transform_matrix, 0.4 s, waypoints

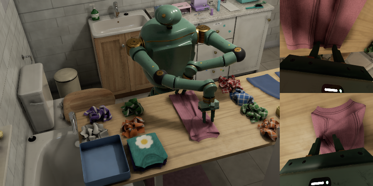R 634 49 40, 29 -8 -95, -2 -100 8, 40. L 317 -5 30, -11 -34 -93, 1 -94 34, 40. Base. Camera 1745 -585 1243, -77 17 -62, 26 96 -7
right matrix: 0.958 -0.020 0.287 0.634 0.004 -0.996 -0.084 0.049 0.288 0.082 -0.954 0.040; gripper: 0.040
left matrix: 0.994 0.008 -0.108 0.317 -0.029 -0.940 -0.340 -0.005 -0.104 0.341 -0.934 0.030; gripper: 0.040
base: 0.000 0.000 0.000

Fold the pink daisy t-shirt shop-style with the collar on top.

right matrix: 0.938 -0.010 0.346 0.631 0.005 -0.999 -0.042 0.074 0.346 0.041 -0.937 0.048
left matrix: 0.990 0.012 -0.142 0.318 -0.030 -0.958 -0.286 0.020 -0.139 0.287 -0.948 0.038
